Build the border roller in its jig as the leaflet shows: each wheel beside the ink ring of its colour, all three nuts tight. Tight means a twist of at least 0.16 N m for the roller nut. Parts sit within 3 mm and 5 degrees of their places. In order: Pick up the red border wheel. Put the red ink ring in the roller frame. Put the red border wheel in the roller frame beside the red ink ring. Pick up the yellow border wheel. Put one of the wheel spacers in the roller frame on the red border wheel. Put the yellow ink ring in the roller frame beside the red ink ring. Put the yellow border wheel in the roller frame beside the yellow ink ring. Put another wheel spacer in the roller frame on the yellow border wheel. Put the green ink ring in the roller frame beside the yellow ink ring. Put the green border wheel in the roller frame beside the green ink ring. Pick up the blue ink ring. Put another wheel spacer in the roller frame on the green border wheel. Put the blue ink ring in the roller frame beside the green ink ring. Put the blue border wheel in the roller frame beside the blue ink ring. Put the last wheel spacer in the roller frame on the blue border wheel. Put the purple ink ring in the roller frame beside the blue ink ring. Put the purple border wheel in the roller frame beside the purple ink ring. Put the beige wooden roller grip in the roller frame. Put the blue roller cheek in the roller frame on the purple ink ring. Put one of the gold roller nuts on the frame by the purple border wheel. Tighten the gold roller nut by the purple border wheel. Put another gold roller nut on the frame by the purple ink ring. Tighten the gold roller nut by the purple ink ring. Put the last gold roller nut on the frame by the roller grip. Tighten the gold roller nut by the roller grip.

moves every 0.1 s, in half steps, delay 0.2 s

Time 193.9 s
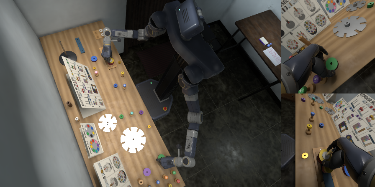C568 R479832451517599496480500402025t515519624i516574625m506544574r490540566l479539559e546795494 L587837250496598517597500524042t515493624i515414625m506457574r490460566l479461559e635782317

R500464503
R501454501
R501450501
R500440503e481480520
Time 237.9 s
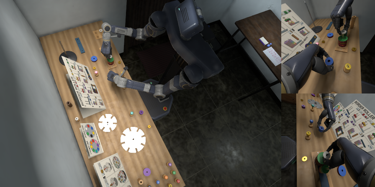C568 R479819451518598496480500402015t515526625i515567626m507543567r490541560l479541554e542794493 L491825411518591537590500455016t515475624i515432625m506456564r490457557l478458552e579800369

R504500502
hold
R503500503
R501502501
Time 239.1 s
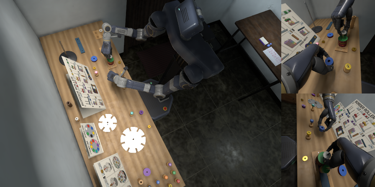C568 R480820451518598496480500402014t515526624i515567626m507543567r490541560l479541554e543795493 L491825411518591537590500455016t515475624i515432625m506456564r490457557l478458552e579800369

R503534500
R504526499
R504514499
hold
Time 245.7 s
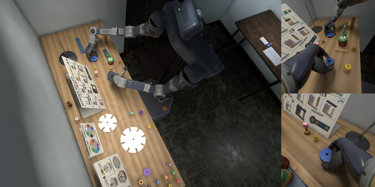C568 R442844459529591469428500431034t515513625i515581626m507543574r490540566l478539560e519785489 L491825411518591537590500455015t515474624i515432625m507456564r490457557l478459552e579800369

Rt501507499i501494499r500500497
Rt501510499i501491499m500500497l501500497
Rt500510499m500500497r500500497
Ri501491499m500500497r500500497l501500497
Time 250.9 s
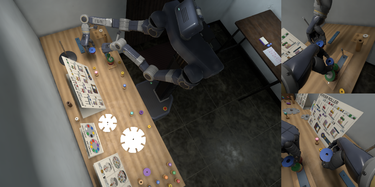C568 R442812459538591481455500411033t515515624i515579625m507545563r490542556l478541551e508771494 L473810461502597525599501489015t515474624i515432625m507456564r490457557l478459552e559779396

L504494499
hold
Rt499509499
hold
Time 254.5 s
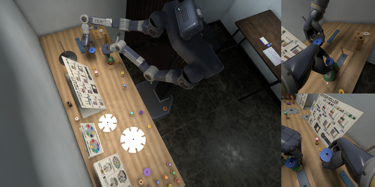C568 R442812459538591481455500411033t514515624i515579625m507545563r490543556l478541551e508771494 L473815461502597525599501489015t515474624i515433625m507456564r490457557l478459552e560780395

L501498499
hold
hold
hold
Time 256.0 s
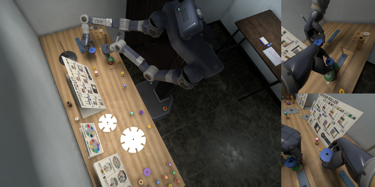C568 R442812459538591481455500411033t514515624i515579625m507545563r490543556l478541551e508771494 L473812461502597522599500489015t515474624i515433625m507456564r490457557l478459552e558778397

L503486500
hold
hold
hold
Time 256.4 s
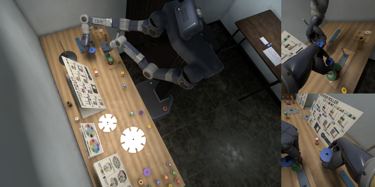C568 R442812459538591481455500411033t514515624i515579625m507545563r490543556l478541551e508771494 L473809461502599517599500489015t515474624i515432625m507456564r490457557l478459552e557776398

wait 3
L504500502
hold
L506504500
L504508499
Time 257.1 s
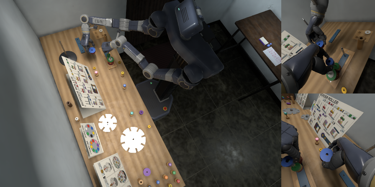C568 R442812459538591481455500411033t514515624i515579625m507545563r490543556l478541551e508771494 L474810461502599517599500489015t515474624i515432625m507456564r490457557l478459552e557776398

L504510499
L503510500
L503508500
L504508499
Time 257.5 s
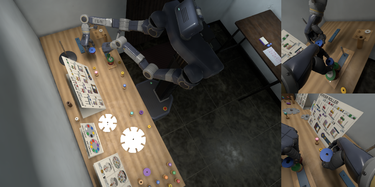C568 R442812459538591481455500411033t514515624i515579625m507545563r490543556l478541551e508771494 L474812461502599517599500489015t515474624i515432625m507456564r490457557l478459552e558776398

L504508496499500501500
L503508497
L503508500
L503508500
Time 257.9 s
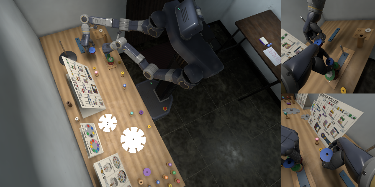C568 R442812459538591481455500411033t514515624i515579625m507545563r490543556l478541551e508771494 L474814461502599516599500489015t515474624i515432625m507456564r490457557l478459552e558777398

L503508497
L504498499
hold
hold
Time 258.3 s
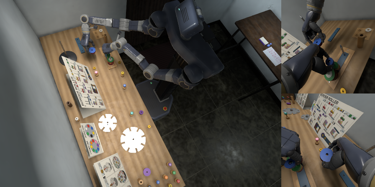C568 R442812458538591481455500411033t514515624i515579625m507545563r490543556l478541551e508771494 L474815461501599516599500489015t514474624i515433625m507456564r490457557l478459552e558777398

hold
L503496497
hold
L503498497
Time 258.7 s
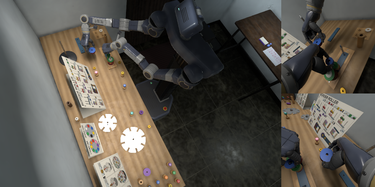C568 R442812459538591481455500410033t514515624i515579625m507545563r490543556l478541551e508771494 L474815461502599516599500489013t515473624i515434625m507456564r490457557l478459552e558777398

L502500496
L503500494
L504500496
L506502497
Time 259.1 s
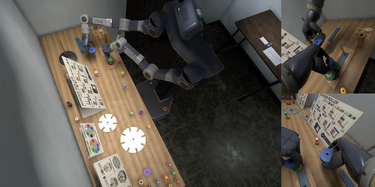C568 R442812459538591481455500411033t514515624i515579625m507545563r490543556l478541551e508771494 L474815461502599516599500489013t515473624i515434625m507456564r490457557l478459552e558777398

L507502502
L506502503
L503502503
L501502504
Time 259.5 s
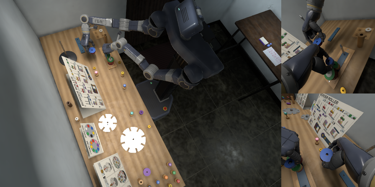C568 R442812458538591481455500411033t514515624i515579625m507545563r490543556l478541551e508771494 L474815461501599516599500489013t515473624i515433625m507456564r490457557l478459552e559777398

L500502503
L497496500
L499496496
L500498494
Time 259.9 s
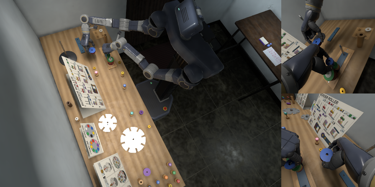C568 R442812459538591481455500411033t514515624i515579625m507545563r490543556l478541551e508771494 L474816462502599516599500489015t514474624i515433625m507456564r490457557l478459552e558776398

L502500493
L505502493
L506502495
L506500497
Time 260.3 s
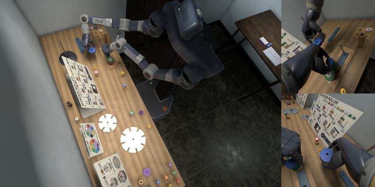C568 R442812459538591481455500411033t514515624i515579625m507545563r490543556l478541551e508771494 L473816461502599516599500489015t515474624i515433625m507456564r490457557l478459552e558777398

L506500500
L504502502
hold
hold
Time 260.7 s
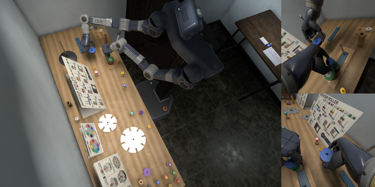C568 R442812459538591481455500411033t514515624i515579625m507545563r490543556l478541551e508771494 L474817461502599516599500489015t515474625i515433625m507456564r490457557l478459552e559777397

L503496500
hold
L501498499
L503500497
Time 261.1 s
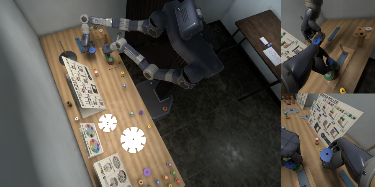C568 R442812459538591481455500411033t514515624i515579625m507545563r490543556l478541551e508771494 L474816461502599516599500489015t515474624i515433625m507456564r490457557l478459552e559777398

L503502497
hold
hold
L503500500
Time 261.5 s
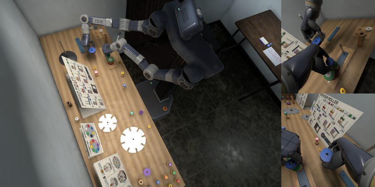C568 R442812459538591481455500411033t514515624i515579625m507545563r490543556l478541551e508771494 L474817461502599516599500489015t515474624i515433625m507456564r490457557l478459552e559777398

L504516499
L504532499
L503536497
L503528497
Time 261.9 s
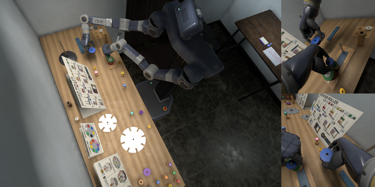C568 R442812459538591481455500411033t514515624i515579625m507545563r490543556l478541551e508771494 L474821461502599516599500489015t515474624i515433625m507456564r490457557l478459552e559778397

L503514497
L503504497
hold
hold
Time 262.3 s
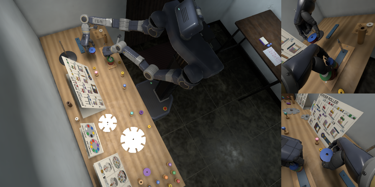C568 R442812459538591481455500411033t514515624i515579625m507545563r490543556l478541551e508771494 L474825461502599516599500489015t515474624i515433625m507456564r490457557l478459552e559778397

R506482500 Lt500492499i501507499
R511468500 Lt500497500i500502500
R534470487500498500500 Lt500501500i500499500
R561482471500496500500 L504496499t500502500i500498500
R577492462500496500500 L504478499t500503500i500497500
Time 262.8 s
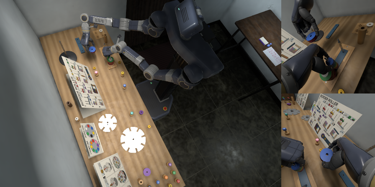C568 R443808459538591481455500411033t514515624i515579625m507545563r490543556l478541551e508771495 L474825461502599516599500489016t515475625i515432626m507456564r490457557l478459552e559778397

R586496461 L503456500t500504500i500496500
R592498473e565548503 L501440499t500505500i500495500m500501504r500500502l500500502
R593498485e568544503 L504434499m500500506r501503504l501502505
R593506501500500497500 L512430489503492503500i500495500m500500507r501503506l500501504
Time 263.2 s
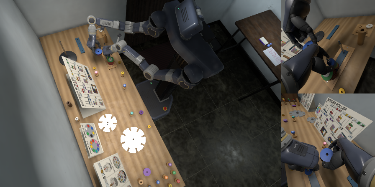C568 R460806451537591482457500410032t511516624i514580625m507545563r490543556l478541551e524784496 L474819461502599516599500489021t515479625i515429626m507456564r490457557l478459552e559778397

R587520509499504496500 L520430471504482502500i499493500m499500506r500501503
R568534508t517497503i501488499 L524426443507474499500i499493499m499500505r500500505l500501503
R546540506497506497500t512481505i500502501m500499508r500498507l500498506 L522426415510466499500m499499505
R500498497500500500500t512476506 L500502500500502500500i497483500m500499504r500500502l501501503
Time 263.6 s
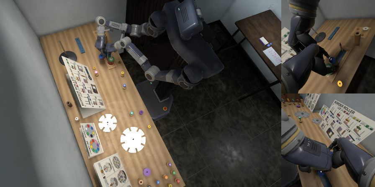C568 R473805450537591483458500409006t500538619i515572625m507545563r490543556l478541551e532789496 L483812461500599515600501493022t515482625i516430626m507458570r490460562l478460556e563782396

Rt508483503i499506501m500499507 Li498492500m500499502r500500501
Rt505499500m499500506l500500502 Li500500501m500499500
R501496499t504504500r500500502l501500502 Li501505501m500500499
Rt503507500m500500502 Li502506501
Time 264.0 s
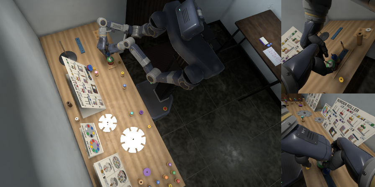C568 R475806450539591484458502409031t514513625i515574626m507544571r490541563l478539557e533790495 L485809458497599516600503496028t515482625i513419625m506457575r490460566l479461560e565785395

Rt502507500m500500501r500500502l501500502 Li502506500
Rt502508500r500500502 Li502506500
Rt501509500l500500501 Li502506500
Rt501510500r500499501 Li502506500
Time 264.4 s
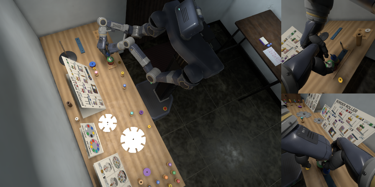C568 R476806451539591483458501409031t516514625i515574626m506544574r490541564l479539558e533790495 L485809458497599517600503496027t515482625i514422626m506457574r490460566l479461560e565785395

Rt501510500
R503496497t500511499 L507500505i501506499
R504496499t500511499 L507500499
R504496504t500511499 L506498495i501506499
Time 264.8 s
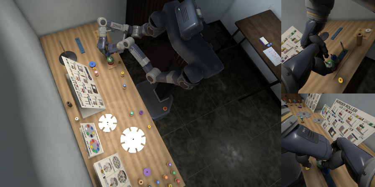C568 R475806451539590483458501409028t516516625i515574626m506544574r490540566l479539559e534790495 L485809458497599517600503497027t515482625i515424626m506457574r490460566l479461560e565785395

R502498511t499509499 L506496492
R498498515 L508494488i501505500
R495496518t496502499 L512494483
R491494519t494498500 L515492481
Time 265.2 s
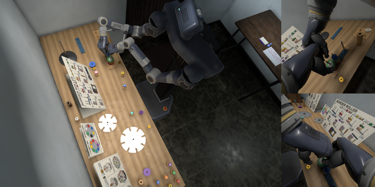C568 R476806453538591483458501409018t519526624i515574626m506544574r490540566l479539559e534790496 L485808457498599516600503496026t515482625i516425625m506457574r490460566l479461560e565786394

R488494519t493497500e489482521 L518490481
R487494518t498495500e489478526 L518490481i499498500
R487492518t500494501e488478522 L518490484i499496500
R491492514e491482514 L516492488
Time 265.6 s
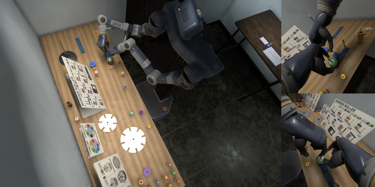C568 R474805457538591483458501409019t514525624i515574626m506544574r490540566l479539559e533787500 L488807452499599516600502495023t515482625i516430625m506457574r490460566l479461560e567788391

Re495492507
Rt501499500
hold
hold
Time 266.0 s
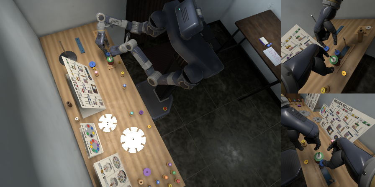C568 R472804459538591483458501409025t514520625i515574626m506544574r490540566l479539559e532785501 L490806451499599516600502496025t515482625i515426625m506457574r490460566l479461560e568789390

R494496500500510500500 L506486480
R486494502499520499500 L512470459
R476498500499528499500 L512456442
R470506497499534499500 L510446431
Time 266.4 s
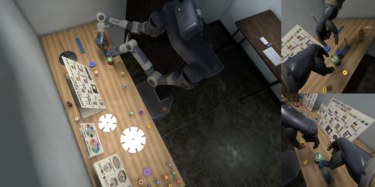C568 R470804459537591480451501413025t515519625i515574626m506544574r490540566l479539559e532785501 L491802446499599516600502496025t515482625i515426625m506457574r490460566l479461560e568790389

R466516493496536498500 L506438427
R466524490496536498500 L504438425
R467528487497536500500 L505438422
R465530486497536500500 L507438422
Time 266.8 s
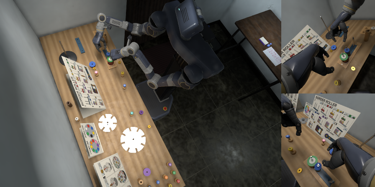C568 R462807458532589469430500429025t515519625i515574626m506544574r490540566l479539559e534789498 L492790430498599516600502496025t515482625i515426625m506457574r490460566l479461560e567791385

R465530483497536500500e513516482 L507440425
R465530480497538500500 L507446434
R467530479497538500500 L505460446
R470532479497536500500 L502476460
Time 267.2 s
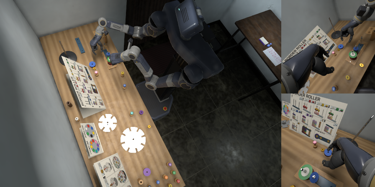C568 R453814454523588458413500452025t515519625i515574626m506544574r490540566l479539559e537793494 L493777414498599516600502496025t515482625i515425625m506457574r490460566l479461560e562788381

R471532478497536500500 L502488479
R473532473496536501500 L503496494
R475532476496536501500
R478534479497538500500
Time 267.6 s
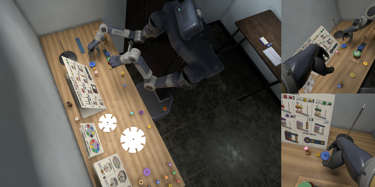C568 R445822448511587451403499478025t515519625i515574626m506544574r490540566l479539559e540797487 L493774409499599516600502495025t515482625i515425625m506457574r490460566l479461560e560787380

R484538482497538500500
R488542487497534503500
R495540491499524501500
R500534494500512500500
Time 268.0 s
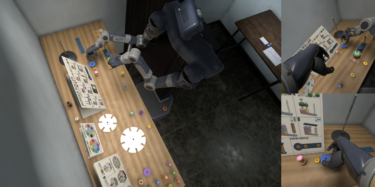C568 R441830445498585448400500502025t515519625i515574626m506544574r490540566l479539559e543800481 L493774409499599516600502495025t515482625i515425625m506457574r490460566l479461560e560787380

R503520497500506500500
hold
R503498500
L503498497
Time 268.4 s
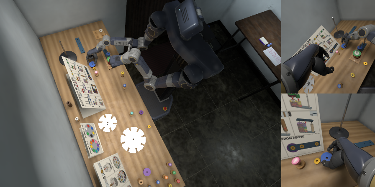C568 R440836444493585447401500512025t515519625i515574626m506544574r490540566l479539559e547802477 L493774409499599516600502496025t515482625i515425625m506457574r490460566l479461560e560787380

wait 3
Rt500492500i500507500
Rt500485500i500515500
hold
hold
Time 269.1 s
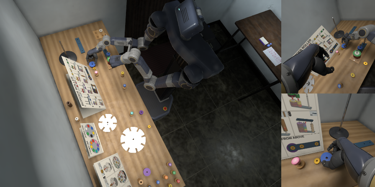C568 R440836444493585448401499512035t515513625i515581626m506544575r490540566l479539559e547802477 L493774409499599516600502496025t515482625i515425625m506457574r490460566l479461560e560787380

hold
hold
R501504499
R501514501
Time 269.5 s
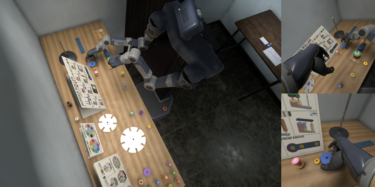C568 R440836444493585448401499512047t515504625i515589626m506544575r490540566l479539559e547802477 L493774409499599516600502495025t515482625i515425625m506457574r490460566l479461560e560787380

R503522503e498498507
R503526503
R503524503
R504522499
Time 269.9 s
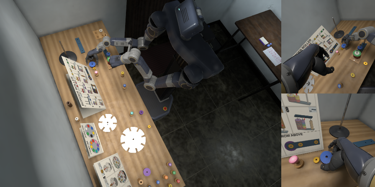C568 R439841445493585448401499512048t515504625i515589626m506544575r490540566l479539559e547802477 L493774409499599516600502496025t515482625i515425625m506457574r490460566l479461560e560787380

R504516499
hold
hold
hold
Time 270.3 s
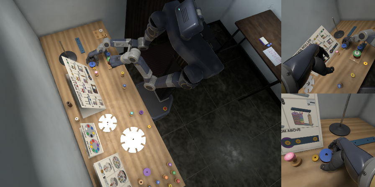C568 R440844445493585448401499511048t515504625i515589626m506544575r490540566l479539559e547802477 L493774409499599516600502495025t515482625i515425625m506457574r490460566l479461560e560787380

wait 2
Rt500508500i500493500
R503500497t500511500i500489500
Rt500511500i500489500
Rt500504500i500495500
Rt500503500i501497500m500500499r500500499
Rt500507499i501493499m500500497r500500497l501500497
